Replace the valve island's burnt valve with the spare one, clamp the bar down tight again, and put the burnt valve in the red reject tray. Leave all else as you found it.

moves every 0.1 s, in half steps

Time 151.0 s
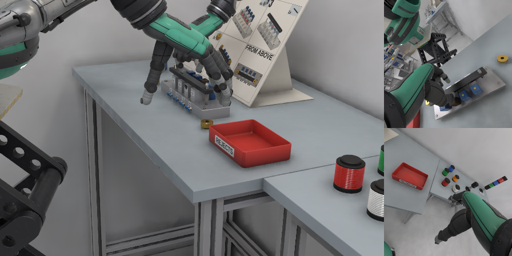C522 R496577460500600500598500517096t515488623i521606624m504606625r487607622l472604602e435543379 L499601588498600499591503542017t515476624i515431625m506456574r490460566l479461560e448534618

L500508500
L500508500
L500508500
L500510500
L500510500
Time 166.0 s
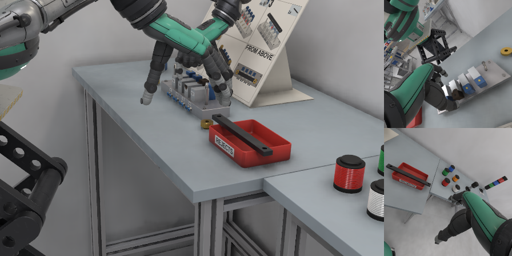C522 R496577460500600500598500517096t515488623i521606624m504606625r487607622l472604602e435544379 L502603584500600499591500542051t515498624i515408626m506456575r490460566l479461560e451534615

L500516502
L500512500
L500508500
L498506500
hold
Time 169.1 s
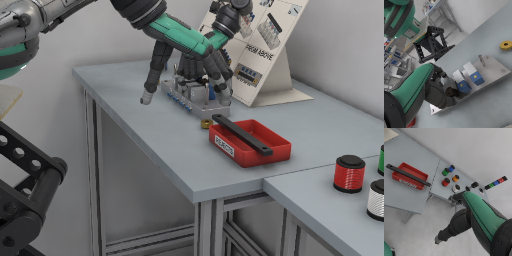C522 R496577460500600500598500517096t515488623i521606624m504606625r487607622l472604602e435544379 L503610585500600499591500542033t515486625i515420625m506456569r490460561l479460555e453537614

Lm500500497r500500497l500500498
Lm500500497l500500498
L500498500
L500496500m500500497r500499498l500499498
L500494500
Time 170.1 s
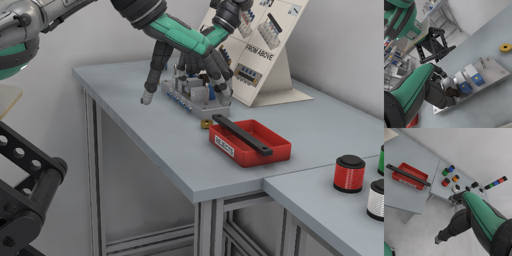C522 R496577460500600500598500517096t515488623i521606624m504606625r487607622l472604602e435544379 L503607585500600499591500542034t515486625i515421625m506455563r490458557l478458551e452536615

L500478500
L500472500e496486501
L500468500e496484501
L498470500
L498478500
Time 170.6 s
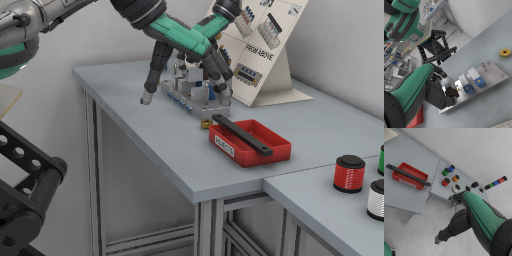C522 R496577460500600500598500517096t515488623i521606624m504606625r487607622l472604602e435543379 L503600585500600499591500542033t515486624i515420625m506455563r490458556l478458551e451533615

L500482500
L500488500
hold
hold
hold
L503488497502496500500
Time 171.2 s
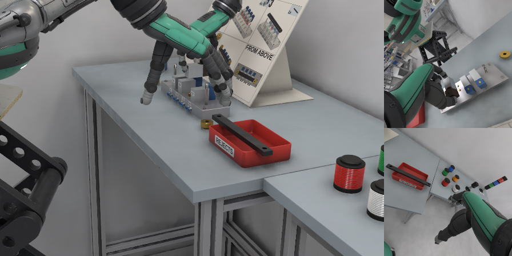C522 R496577460500600500598500517096t515488623i521606624m504606625r487607622l472604602e435543379 L503598585500600500591500542033t515486624i515420625m506455563r490458556l478458551e451532616

L504480493502490500500
L505478487500480500500
L505482485500468500500
L511488480500462500500
L512494476500462500500e495494503
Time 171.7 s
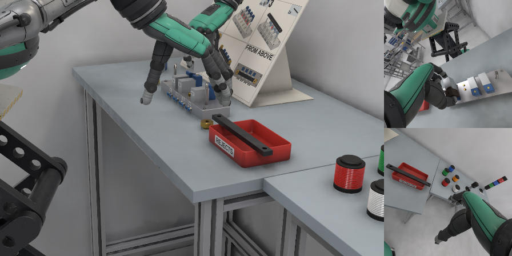C522 R496577460500600500598500517096t515488623i521606624m504606625r487607622l472604602e435543379 L505594581500600500578500563033t515486624i515420625m506455563r490458556l478458551e450532616

L514496466498462500500
L518494457498462500500
L522496449500462500500
L523498442500462500500
L527498434500462498500
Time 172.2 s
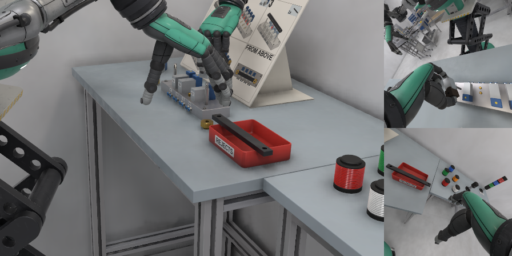C522 R496577460500600500598500517096t515488623i521606624m504606625r487607622l472604602e435543379 L510593568499600500552500586033t515486624i515420625m506455563r490458556l478458551e451531616

L530498431498462498500e513492489
L530500429498462500500
L533504427500462500500
L533508423500462498500
L533512423498462498500e521492478
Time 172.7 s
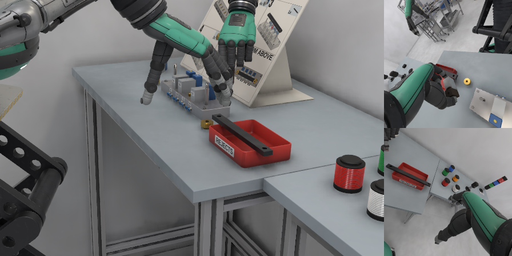C522 R496577460500600500598500517096t515488623i521606624m504606625r487607622l472604602e435543379 L519595549499600500519500598033t515486624i515420625m506455563r490458556l478458551e456530611

L533514423498462498500
L533514427500462498500
L530516431500462498500
L527518434498460498500
L526520438498460498500e521486470
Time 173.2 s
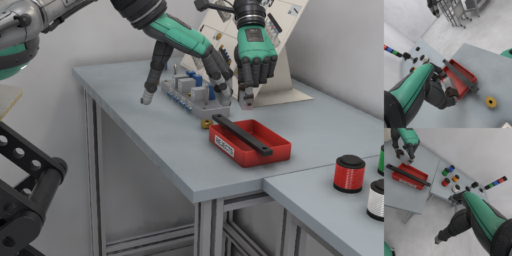C522 R496577460500600500598500517096t515488623i521606624m504606625r487607622l472604602e435544379 L528599531499600500484500599033t515486624i515420625m506455563r490458556l478458551e462529604

L526522440500462498500
L522524448500462498500
L518528457500464498500
L513526470500478498500e513502480
L506526483
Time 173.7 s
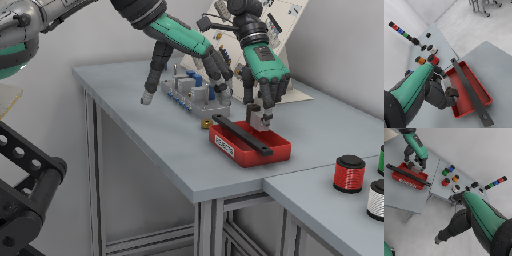C522 R496577460500600500598500517096t515488623i521606624m504606625r487607622l472604602e435543379 L533606519499600500458500591033t515486624i515420625m506455563r490458556l478458551e468526595

L504526493
L503524497
L500524498
L498522500
L500520500
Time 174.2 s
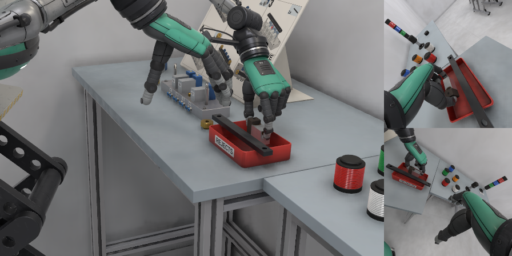C522 R496577460500600500598500517096t515488623i521606624m504606625r487607622l472604602e435543379 L533612519500600500458500591033t515486624i515420625m506455563r490458556l478458551e469530594

L500518500
L500514500
L500510500
L500506500
hold
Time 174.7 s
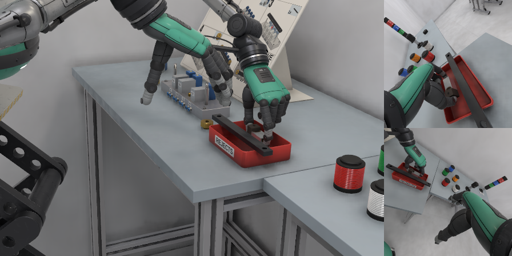C522 R496577460500600500598500517096t515488623i521606624m504606625r487607622l472604602e435543379 L533616519500600500458500591033t515486624i515420625m506455563r490458556l478458551e470532594

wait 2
L500500500
L500502500t501480497i502521497
Lt501493499i501507499
Lt500501500i500499500
Lt500501500i500499500
Lt500502500i500498500
Lt500502500i500498500
Lt500506500i500495500m500500502r500501501l500501501
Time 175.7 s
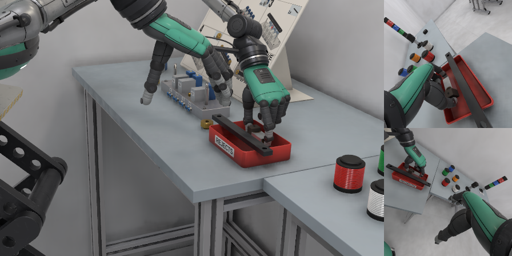C522 R496577460500600500598500517096t515488623i521606624m504606625r487607622l472604602e435543379 L533616519500600500458500591039t515489624i515417625m506455563r490458556l478458551e470533594

Lt500508500i500492500m500501506r500503503l500501504
Li500494500m500502507r500501506l500501503
Lt500503500m500501508r500501505l501501505
Lm500500506l501501504
Lr500500502l501501504
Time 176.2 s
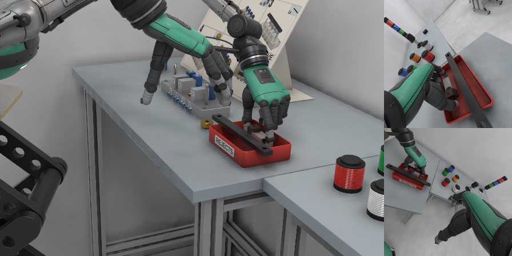C522 R496577460500600500598500517096t515488623i521606624m504606625r487607622l472604602e435543379 L533616519500600500458500591048t515496624i515410625m506457573r490460563l479460557e470533593

Lr500500502
Lm500500501r500500502
Lr500500502l500500501
L500498500r500500502
L500492500
L498482500
L498470500
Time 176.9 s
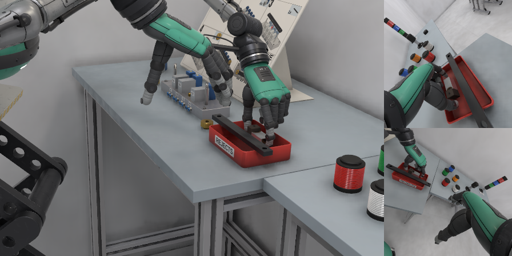C522 R496577460500600500598500517096t515488623i521606624m504606625r487607622l472604602e435543379 L533614519500600500458500591048t515496624i515410625m506457574r490460566l478461559e470532594

L498462500e495478503
L499462504500502500500e492480507
L496466507500506500500t500502500i500498500e492488510
L495468511500510500500e491496514
L493470513500510500500e491496514
